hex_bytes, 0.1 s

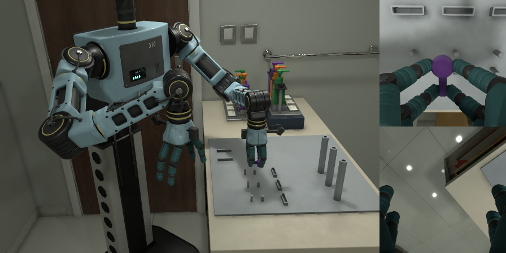R -40 473 765, 0 100 0, 63 0 78, 112, tips 19 -66 131, 19 66 131, -19 66 131, -19 -66 131. L 198 623 1023, 1 100 -1, -1 -1 -100, 19, tips 19 17 130, 19 -18 131, -19 -10 131, -19 10 130. Base. Camera 720, -2 43 90, 100 4 0

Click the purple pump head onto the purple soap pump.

800800800800800800000800800800800800800800800800800800800856716789800800800F60800800800800800800800800800800800800800800800
